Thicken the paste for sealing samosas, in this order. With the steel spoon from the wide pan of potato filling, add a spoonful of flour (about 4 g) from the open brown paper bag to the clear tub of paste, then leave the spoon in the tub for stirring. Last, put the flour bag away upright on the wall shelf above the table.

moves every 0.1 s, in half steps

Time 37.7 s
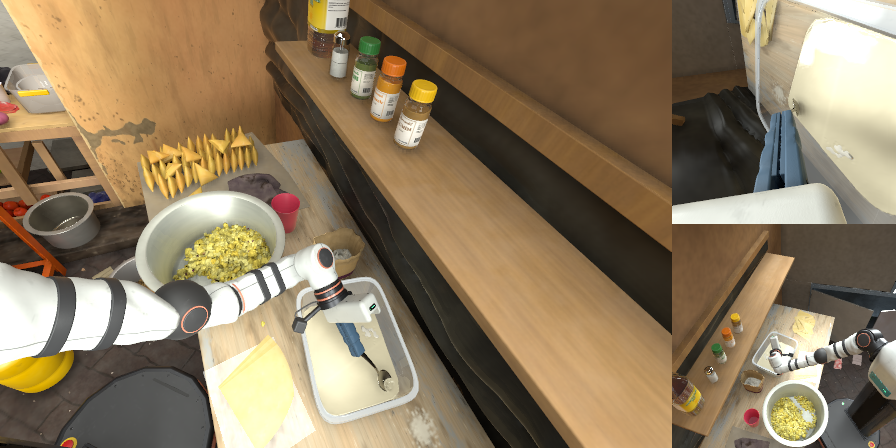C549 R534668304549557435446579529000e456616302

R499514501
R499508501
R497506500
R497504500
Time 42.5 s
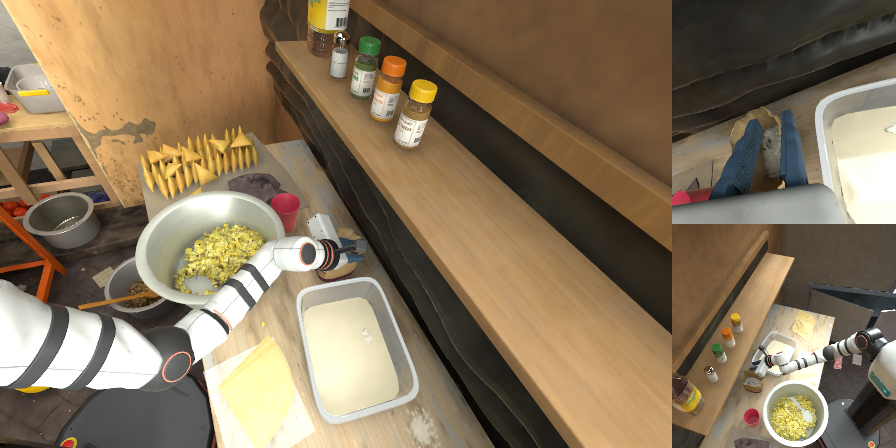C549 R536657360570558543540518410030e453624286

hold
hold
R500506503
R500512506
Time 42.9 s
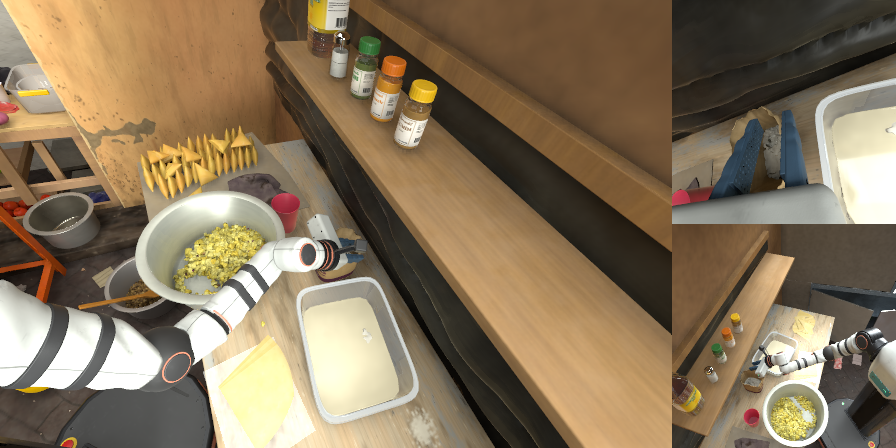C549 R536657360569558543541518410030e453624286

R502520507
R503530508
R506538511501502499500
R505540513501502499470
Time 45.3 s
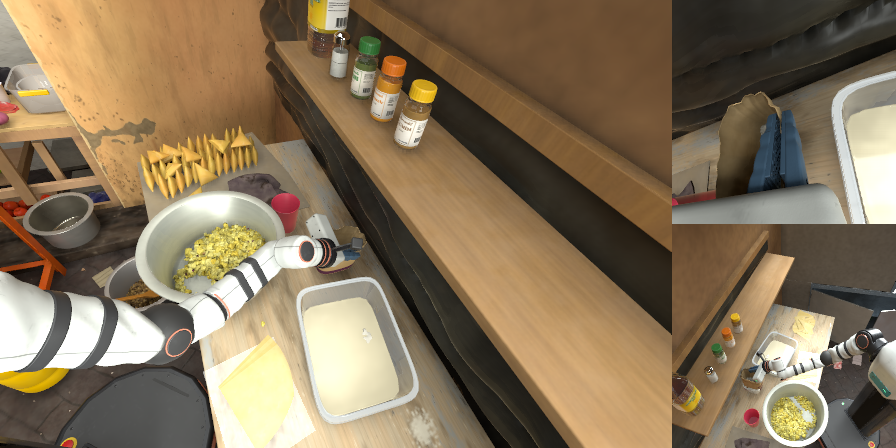C549 R535663366569558543541518411005e450623294

R494488500
R496494502
R497498500
hold
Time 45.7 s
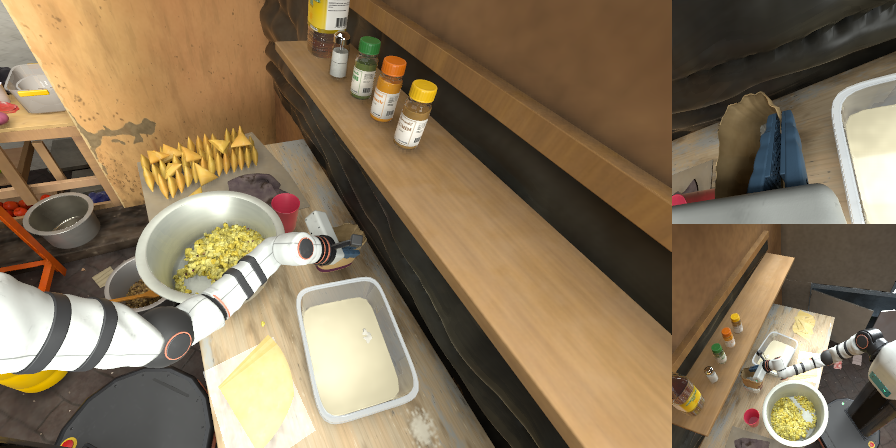C549 R534661366569558543541518410005e450624294

hold
R497494494503500500500
R495486490504502501500
R495476482506506503500
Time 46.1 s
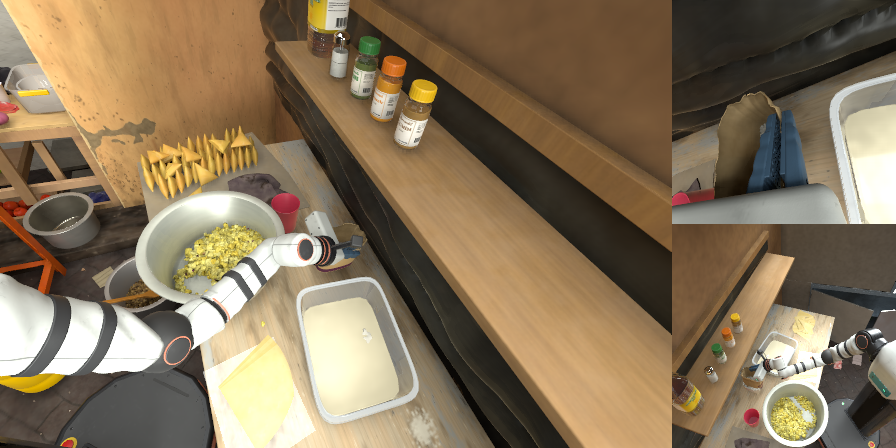C549 R534660365569558544540519411005e451624291

R493464475507508501500
R489450468507508501500
R480440466509508502500
R474434469506508503500
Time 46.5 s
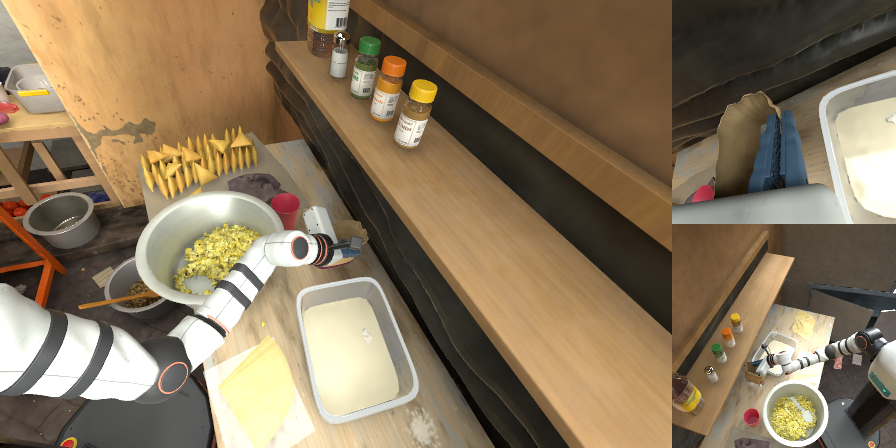C549 R532649358570556543535525410005e453624281

R470428470502506504500
R463422475500506506500
R457416479499506510500
R451410488496502513500
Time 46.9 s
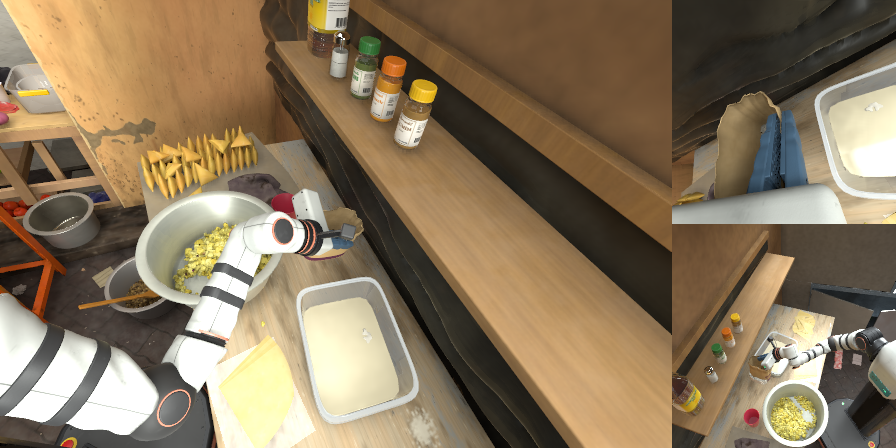C549 R524632353569559541530527409005e459620272

R447404495492498515500
R443400503488488513500
R442398510486480512500
R447396517486470509500
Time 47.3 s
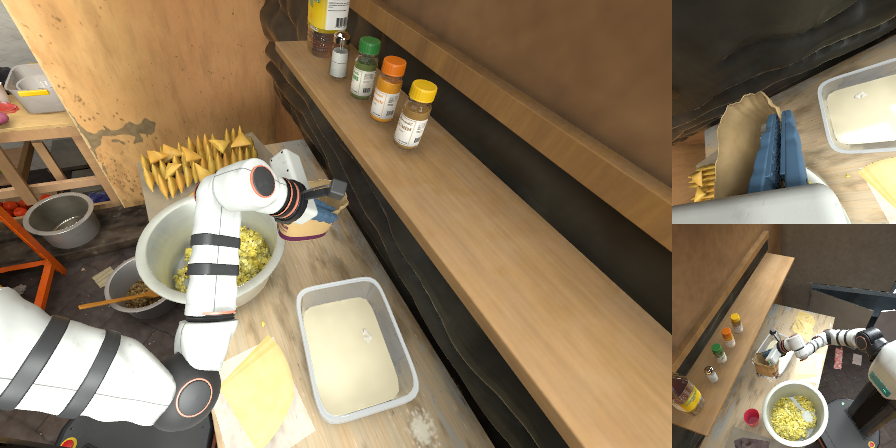C549 R512611353560569541536523409005e468611275

R451392521489462506500
R461388519493458499500
R470382516497458492500
R482380508499464486500
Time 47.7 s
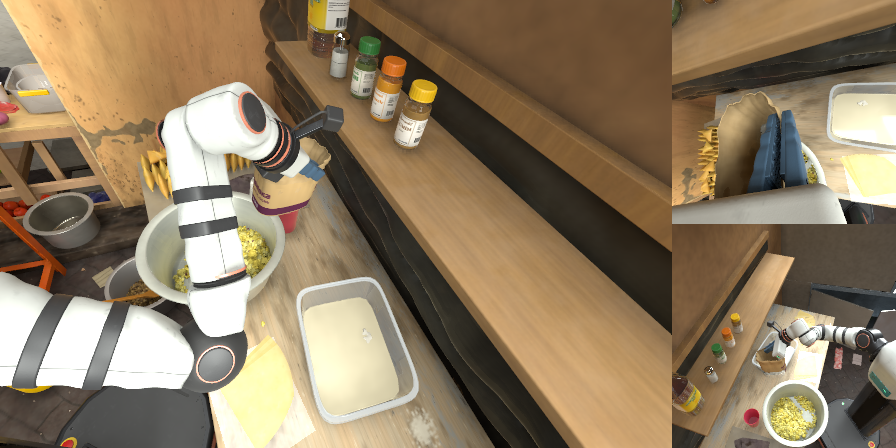C549 R504590356548572551559517421005e476599283

R494378500503470481500
R508380488508478480500
R522382476512486478500
R535390464513496480500
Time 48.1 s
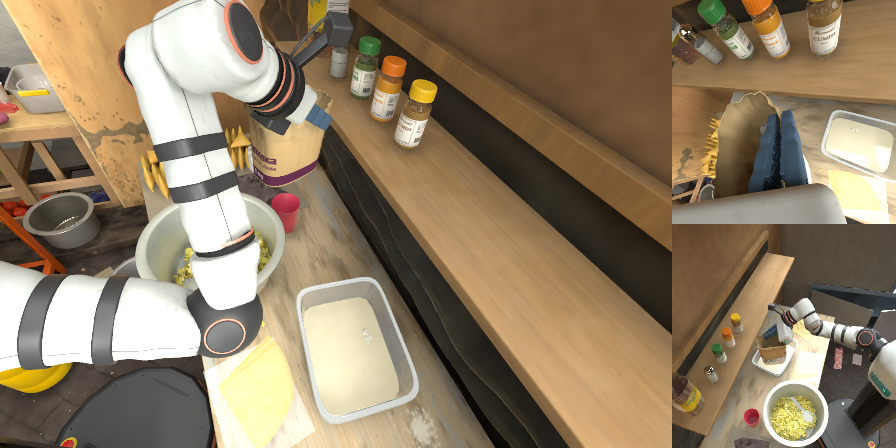C549 R505563355545564562576509435005e480587288

R546400458513506482500
R561416450512516487500
R577434443511524494500
R590456434510534501500
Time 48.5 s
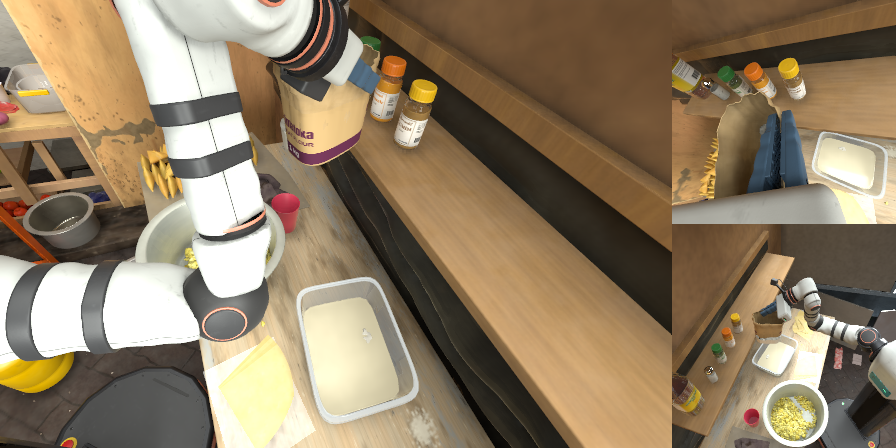C549 R519541343557552564571508430005e482578289

R597474429510542507500
R594492429508548512500
R589506432506550517500
R576518437503552514500
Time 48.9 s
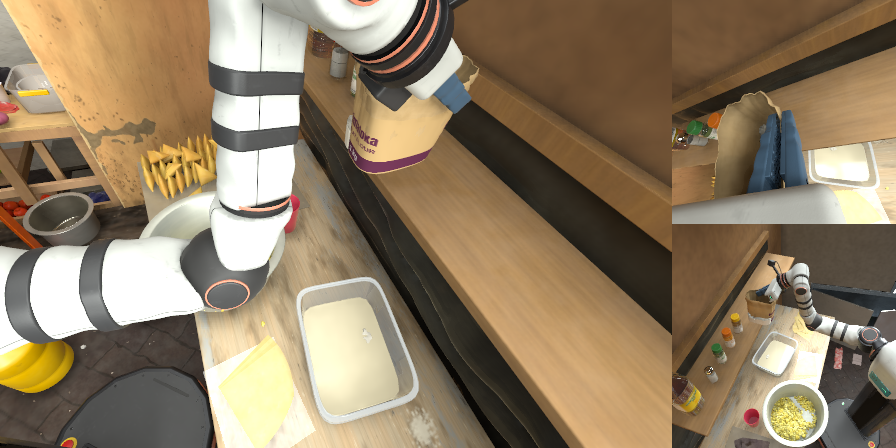C549 R539538329568554549548518414005e481572296

R564522445499552513500
R552520455492550509500
R541518467483546504500
R529514480477536498500
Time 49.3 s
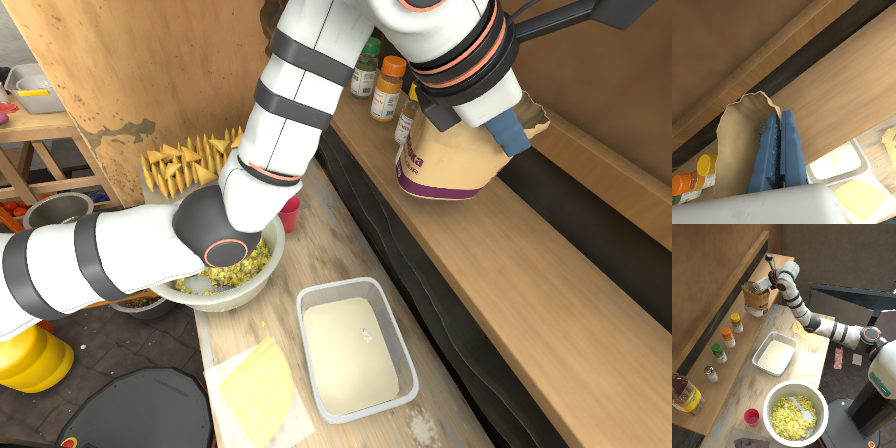C549 R553542318576562520511518402005e478566305

R518512489477526495500
R508514494483518495500
R503518497487510496500
R500518500
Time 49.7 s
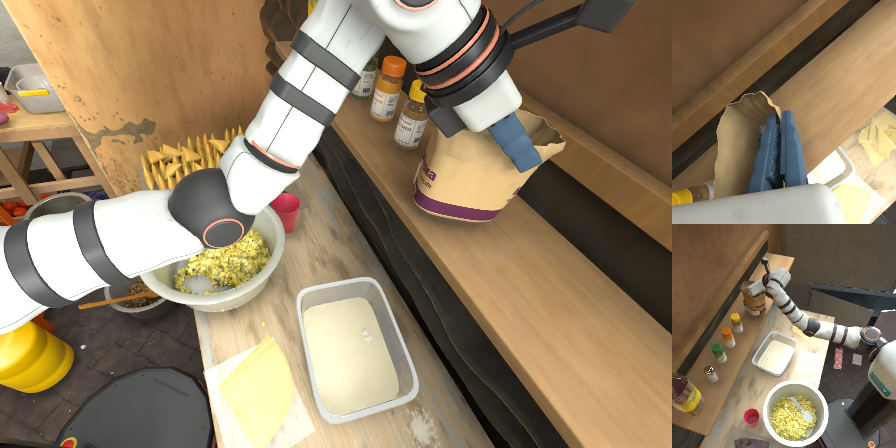C549 R558545316579561496493502400005e476566309

R496516502
R494510500
R496504499
R497502500
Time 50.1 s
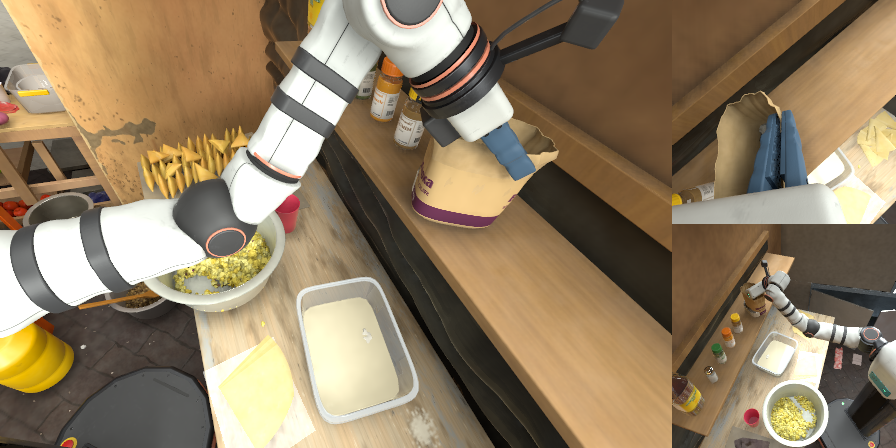C549 R558548316579561495493501400005e476569308

hold
hold
hold
hold
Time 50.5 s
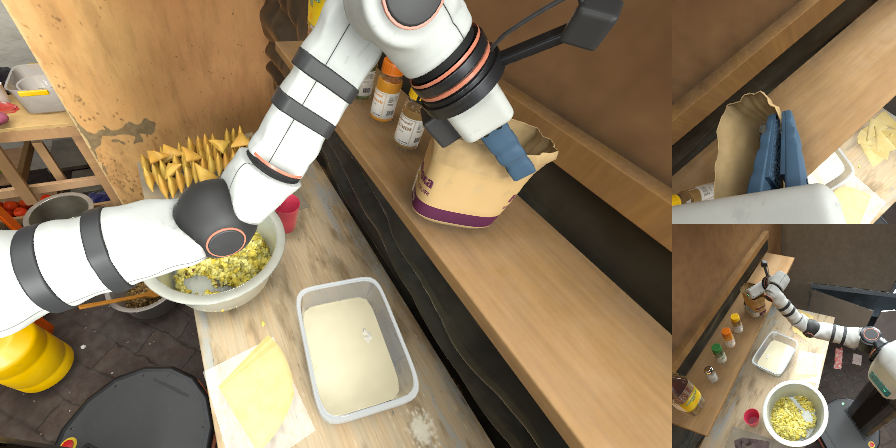C549 R558548316579561495493501400005e476569308

hold
R493500499
hold
hold
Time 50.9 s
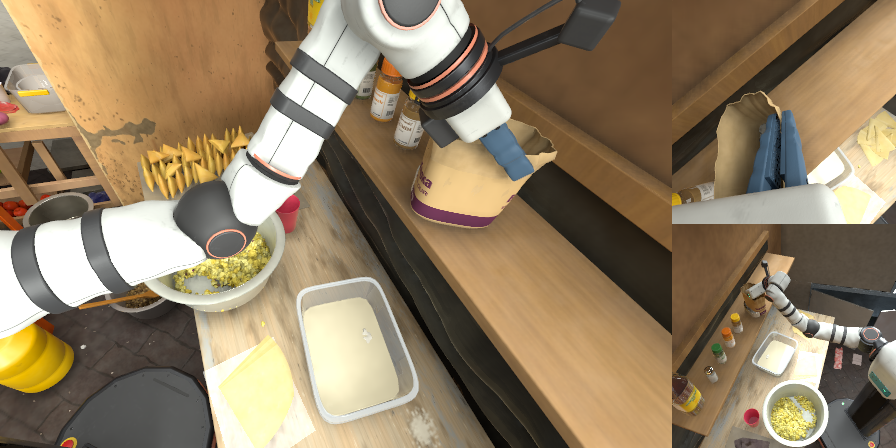C549 R557548316580560495493501400005e476570308

hold
hold
hold
R497502500
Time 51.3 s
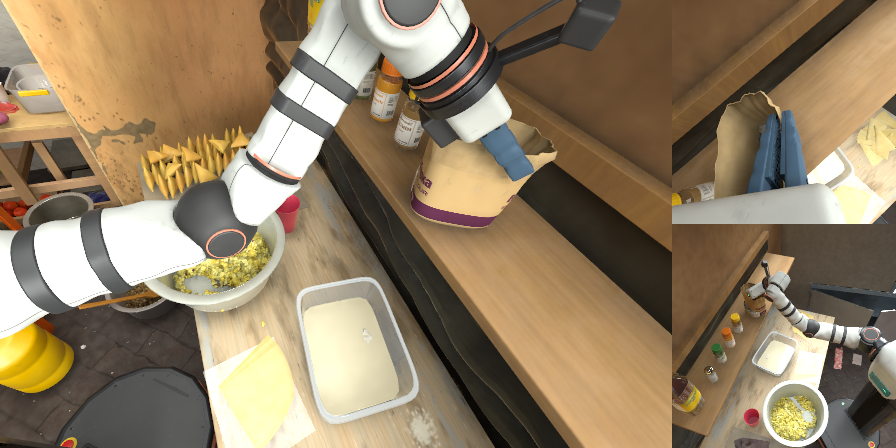C549 R557548316579561495493501400005e476569308

R497504500500500500524
R497506500
hold
hold
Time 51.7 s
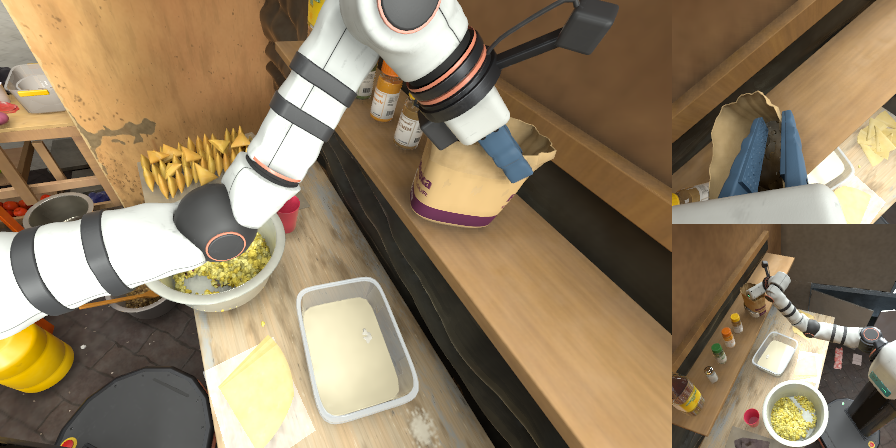C549 R557549316579560495493501400030e476570307

R497500500
R496500499
hold
R496500496
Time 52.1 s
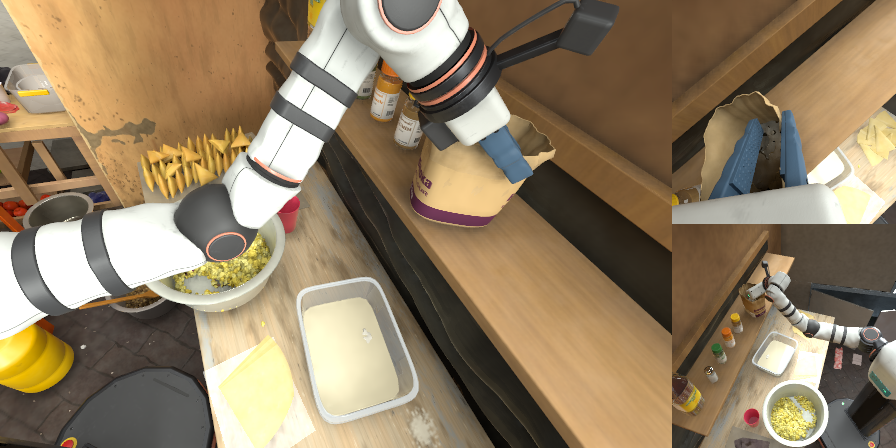C549 R557549315579561495493501400030e476570307

R495496493499500499500
R494486492498500496500
R491474492500500492500
R486458495501502487500
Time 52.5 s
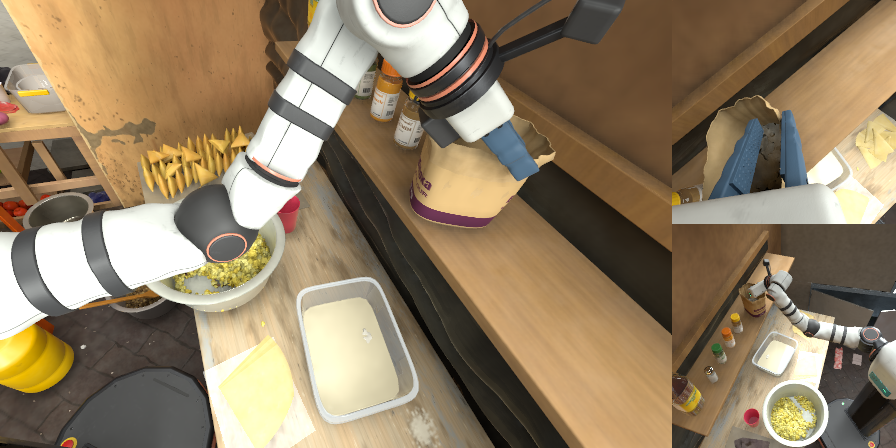C549 R557545314581558495493501400030e477570307

R480446495501502487500
R464444492504502490500
R451448485508504494500
R444462479514504499500
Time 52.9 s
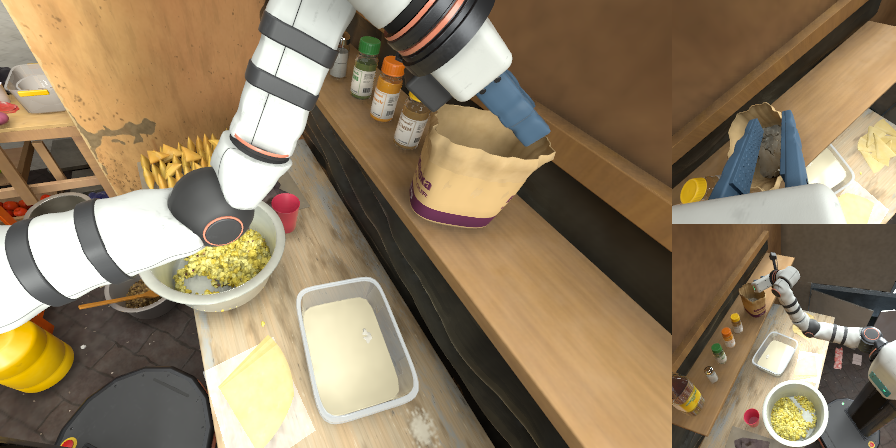C549 R550534312585552495492505400030e475566310

R441474476516504504500
R452486481512502505500
R468494487507502504500
R486500495503502503500
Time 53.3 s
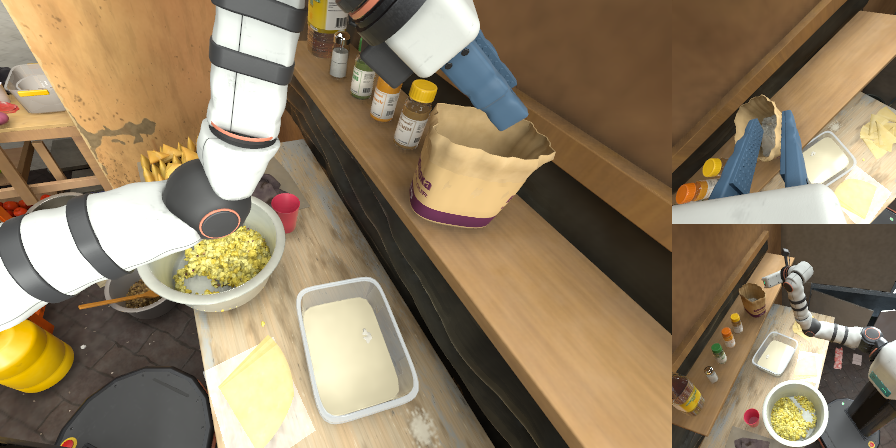C549 R541529308584554499490513401030e475564310

R494502500
hold
hold
hold
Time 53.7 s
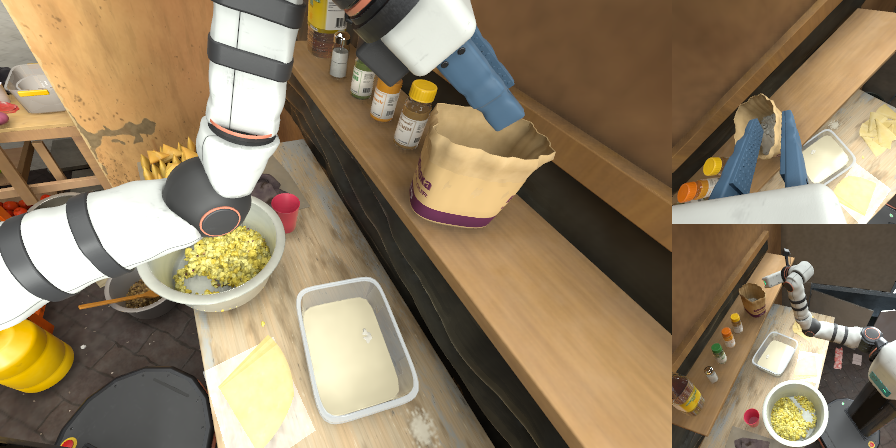C549 R540529308584555499489514402030e474563311

hold
hold
hold
hold
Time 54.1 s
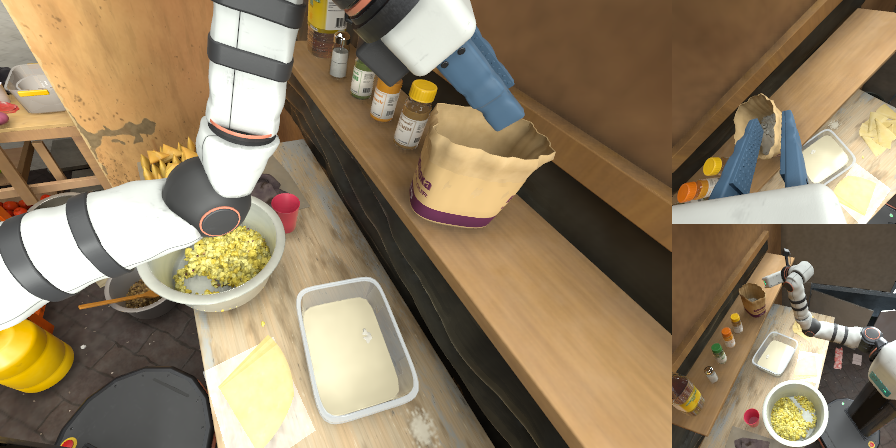C549 R540529308584555499489514402030e474563311

hold
hold
hold
hold
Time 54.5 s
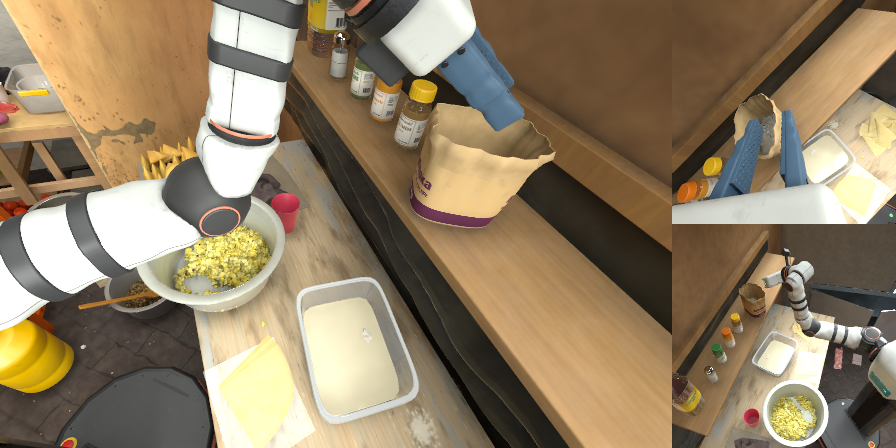C549 R540529308584555499489514402030e474563311

hold
hold
hold
hold
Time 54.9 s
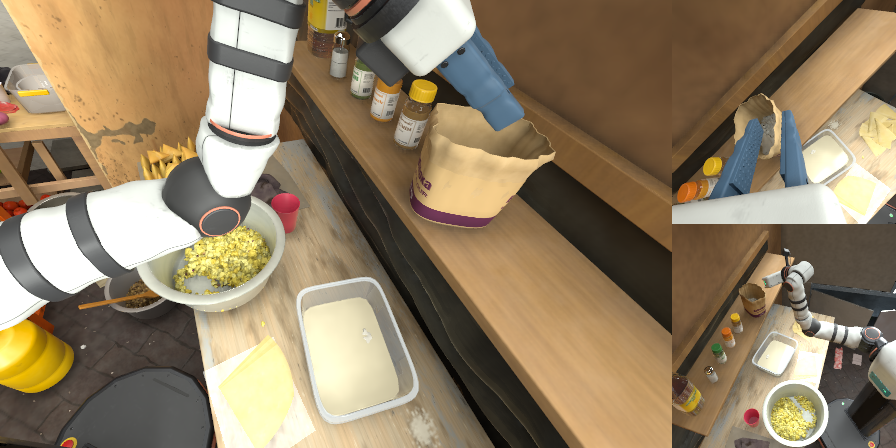C549 R540529308584555499489514402030e474563311

done
